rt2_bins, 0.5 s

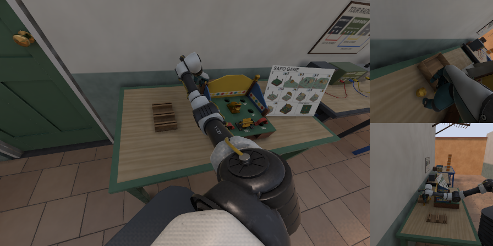R 512 -664 70, 0 0 -100, -7 -100 0, 29, tips 15 16 125, 15 78 126, 6 44 74, -10 40 66, -22 39 59. Base. Head -46 46. Camera 116 -63 558, 38 -50 -78, -71 -70 10

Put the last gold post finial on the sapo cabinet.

0 127 128 97 128 128 128 176 128 128 128 128 128 128 128 128 128 128 128 128 128 128 128 128 128 128 128 128
